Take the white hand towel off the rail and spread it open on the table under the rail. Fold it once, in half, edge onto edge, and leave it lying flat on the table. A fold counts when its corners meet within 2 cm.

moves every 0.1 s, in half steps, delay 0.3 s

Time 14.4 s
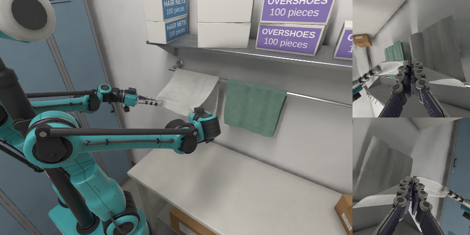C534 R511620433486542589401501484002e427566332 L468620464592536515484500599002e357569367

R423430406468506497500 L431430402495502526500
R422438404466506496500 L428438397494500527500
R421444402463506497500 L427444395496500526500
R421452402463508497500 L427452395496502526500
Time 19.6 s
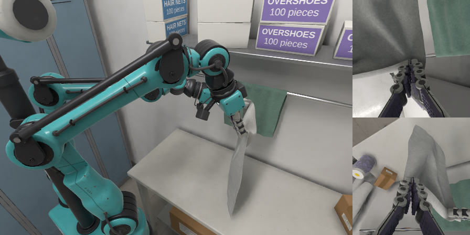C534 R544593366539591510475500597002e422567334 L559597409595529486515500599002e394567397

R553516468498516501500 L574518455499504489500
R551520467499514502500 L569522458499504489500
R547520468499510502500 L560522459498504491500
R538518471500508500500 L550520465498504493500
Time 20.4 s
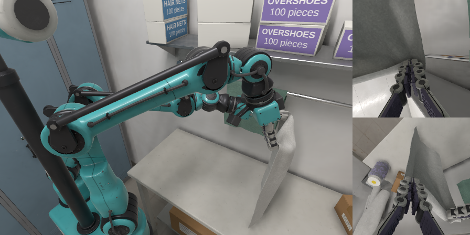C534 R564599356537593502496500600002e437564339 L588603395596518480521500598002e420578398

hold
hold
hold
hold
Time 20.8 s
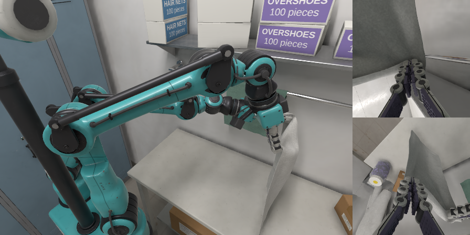C534 R565600355538593501497500600002e438564339 L589603394596517479521500598002e422579397

hold
R492494500 L494494500
R492494500 L492494500
hold
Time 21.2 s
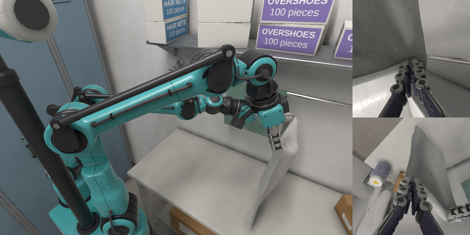C534 R565600355537593501497500600002e438564339 L590604394596517479521500598001e422579397

L494494500
hold
hold
hold
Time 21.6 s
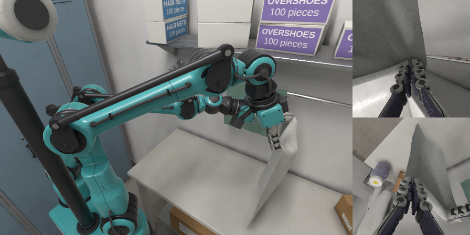C534 R565600355537593501497500600002e438564339 L589603394596517479521500598001e422579397

hold
hold
hold
hold
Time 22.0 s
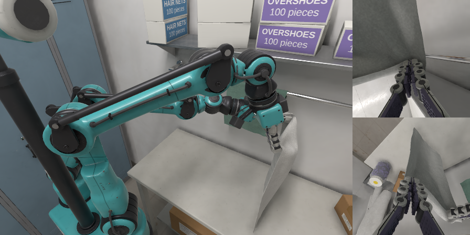C534 R565600355537593501497500600002e438564339 L589603394596517479521500598002e422579397

hold
hold
hold
hold
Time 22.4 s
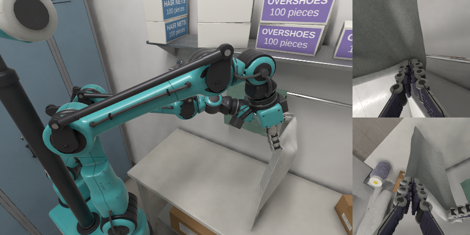C534 R564600355537593501497500600002e438564339 L589603394596517479521500598002e422579397

hold
hold
hold
hold
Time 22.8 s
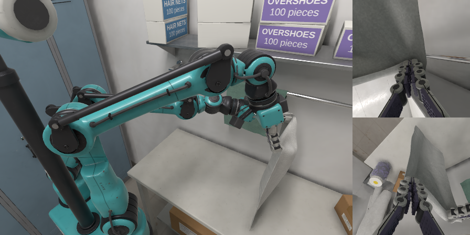C534 R564600355537593501497500600002e438564339 L589603394596517479521500598002e422579397

hold
hold
hold
hold
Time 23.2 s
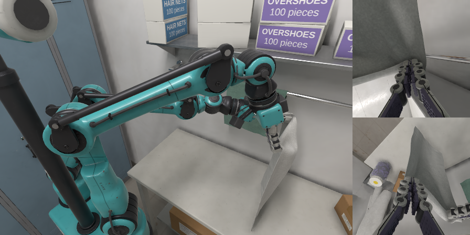C534 R564600355537593501497500600002e438564339 L589603394596517479521500598002e422579397

hold
hold
hold
hold
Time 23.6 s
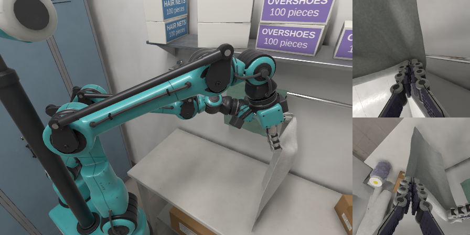C534 R564600355537593501497500600002e438564339 L589603394596517479521500598002e422579397

hold
hold
hold
hold
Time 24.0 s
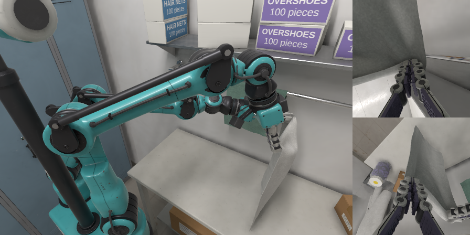C534 R564600355537593501497500600002e438564339 L589603394596517479521500598002e422579397

hold
hold
hold
hold
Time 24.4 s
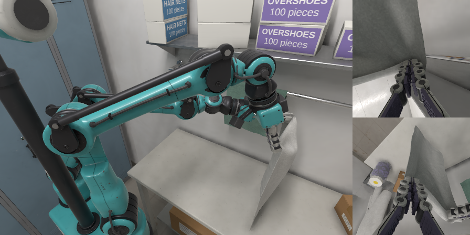C534 R564600355537593501497500600002e438564339 L589603394596517479521500598002e422579397

hold
hold
hold
hold
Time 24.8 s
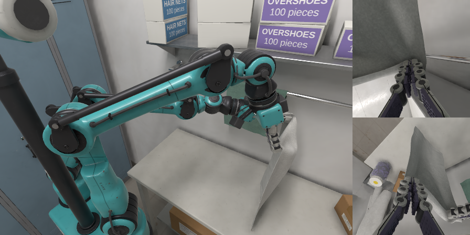C534 R564600355537593501497500600002e438564339 L589603394596517479521500598002e422579397

hold
R478506512502506501500 L480504513501500502500
R459516525503512503500 L460514528502502507500
R435530543505518506500 L436528546503502511500
R419540555508522507500 L420538558504504516500
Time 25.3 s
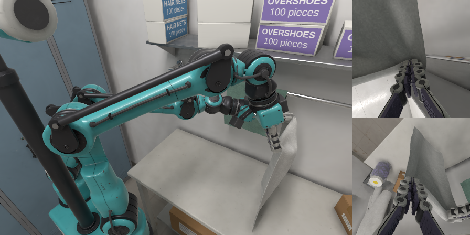C534 R564600355537593501497500600002e438564339 L589603394596517479521500598002e422579397

R411548561510524509500 L412546564504504520500
R410554563511526512500 L412550566505504524500
R410558563513526514500 L412554566507506527500
R412560564514524517500 L412558566508506529500
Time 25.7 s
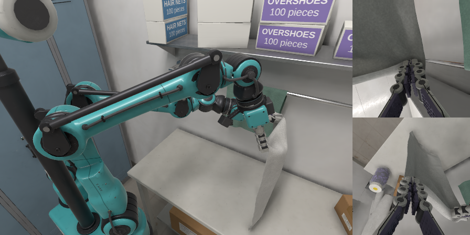C534 R557604361536593500505498600002e432565337 L582607400595522478522500598001e416576399

R410568563514522517500 L411566568510508530500
R410574565513520514500 L409572567509508532500
R407584567513518514500 L409580569509508532500
R407588567511516512500 L409584569511510533500
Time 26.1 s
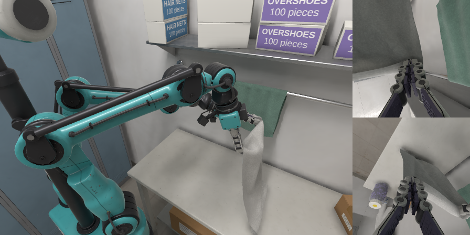C534 R543614371530595501520493598002e425567333 L568616410591535477525500597001e408572401

R409594567511516512500 L411590570511510533500
R411596568511516512500 L413594568511510533500
R412600566511514512500 L415596569511510533500
R414600566512512510500 L417598569511510533500
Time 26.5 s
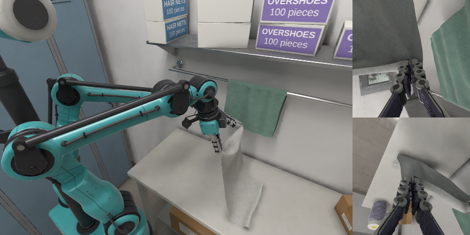C534 R529627382524597504531488594002e420569327 L554629421582551475529500596001e404570404

R414600566512512510500 L415598569512510531500
R414600566510512509500 L415598569510510530500
R411598568509512511500 L415598569510512528500
R411598568507510512500 L415596569511512526500
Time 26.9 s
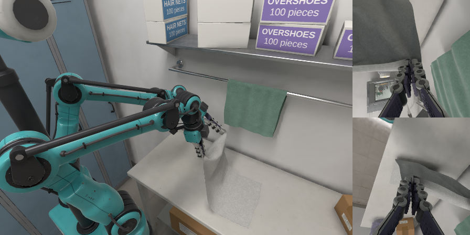C534 R515643393519598508539485591002e420570321 L541644432571565474534499594001e403571407

R411596570506510514500 L413596570512512524500
R411596570506510514500 L411596568512510522500
R413596570508510517500 L411596570513510520500
R413596570507510519500 L413596570513510519500
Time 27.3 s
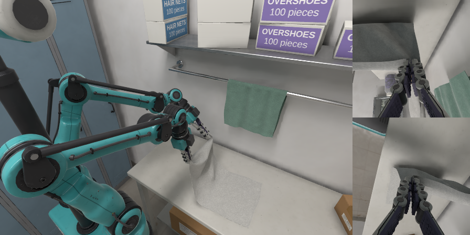C534 R502660403515598511546483587002e426569318 L527660443559576474540500592001e405572411

R413596570506510521500 L413596570513510519500
R411594570504508520500 L413596570511510518500
R410594571505508518500 L410594571511510518500
R408590571504506516500 L408590571509510517500
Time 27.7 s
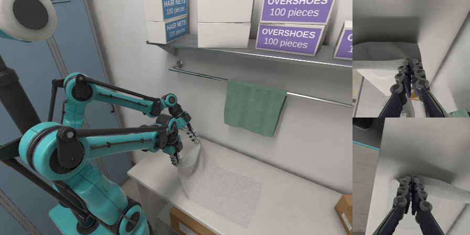C534 R488676414508599513552484584002e436566326 L514676454549584477545499589001e407574417

R406588572502506513500 L406586570508512517500
R404582572503504511500 L406582570505512518500
R406576570 L409574569500514521500
R412566566 L416564567496514522500
